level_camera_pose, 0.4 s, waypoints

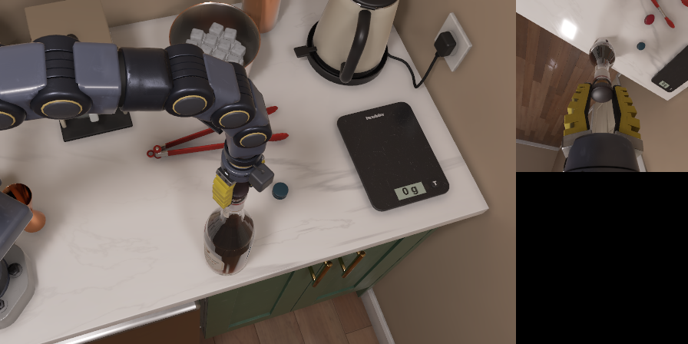R 40 709 318, 0 100 0, 73 1 69, 29. Camera 1933, 9 90 43, 100 -10 0
R510677329500600500573501569029

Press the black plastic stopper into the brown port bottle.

R510678329499600499573501569020
